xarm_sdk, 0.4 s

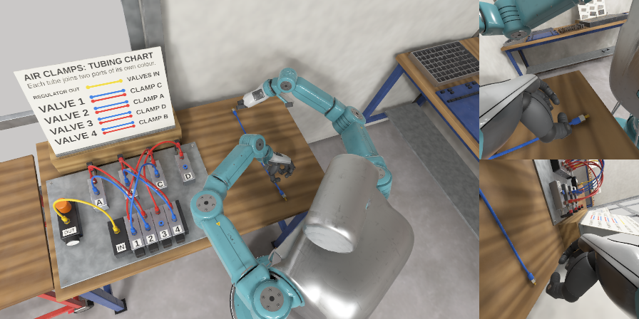R 645 -278 117, 47 -16 -87, 27 96 -4, 11, tips 18 28 107, 17 66 108, 7 43 74. L 324 -160 69, -47 16 -87, 25 97 4, 11, tips 17 -29 106, 18 -66 108, 7 -43 74. Base. Camera 155 425 1125, 28 -43 -86, -70 -70 12
right.set_servo_cartesian([645.4, -277.7, 117.4, -177.7, 29.6, 165.4])
right.set_gripper_position(101)
right.move_thumb(17.6, 28.0, 106.8)
right.move_index(17.4, 65.6, 107.9)
right.move_middle(6.6, 43.2, 73.9)
left.set_servo_cartesian([324.2, -160.4, 69.2, 177.4, -29.7, 166.7])
left.set_gripper_position(97)
left.move_thumb(17.2, -28.6, 106.0)
left.move_index(17.5, -65.6, 107.6)
left.move_middle(6.6, -43.4, 74.2)
base.move(0.0, 0.0, 0.0)

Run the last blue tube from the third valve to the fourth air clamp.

right.set_servo_cartesian([680.0, -279.9, 39.3, -177.6, 29.7, 163.8])
right.move_index(17.0, 65.6, 107.9)
right.move_middle(6.6, 43.2, 74.0)
left.set_servo_cartesian([314.1, -156.2, 35.7, 177.5, -29.8, 165.1])
left.move_thumb(17.1, -28.5, 106.0)
left.move_index(16.9, -65.4, 107.5)
left.move_middle(6.6, -43.6, 73.5)
base.move(0.0, 0.3, 0.0)
